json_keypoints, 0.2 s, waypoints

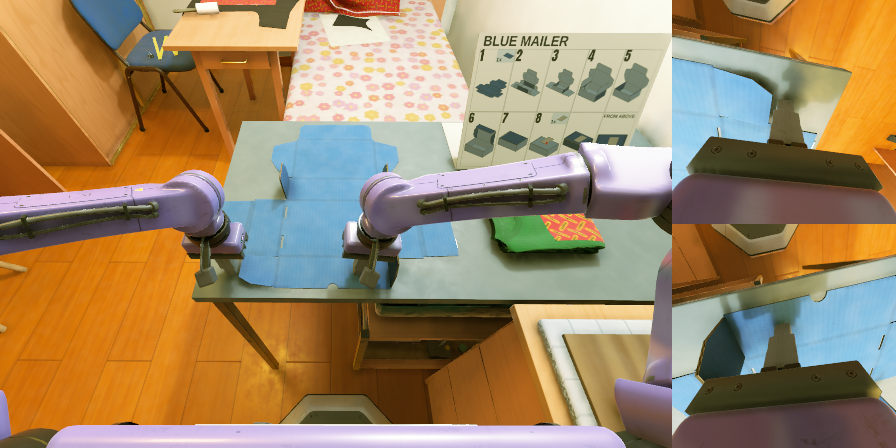R 406 -46 15, 1 16 -99, 0 99 16, 0. L 407 211 15, 0 0 -100, 1 100 0, 0. Base. Head 0 55. Camera 121 0 572, 57 0 -82, 0 -100 0
{"right": {"points": [405.6, -64.6, 133.6, 406.3, -55.6, 13.5, 406.4, -35.8, 16.7]}, "left": {"points": [407.1, 211.1, 135.0, 407.1, 221.0, 15.0, 406.9, 201.0, 15.1]}, "base": [0.0, 0.0, 0.000], "head": [0.001, 0.959]}

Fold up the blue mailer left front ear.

{"right": {"points": [405.5, -64.4, 128.1, 405.6, -55.2, 8.0, 405.7, -35.5, 11.2]}, "left": {"points": [407.2, 217.7, 134.0, 407.2, 212.1, 13.8, 407.0, 192.2, 16.4]}}
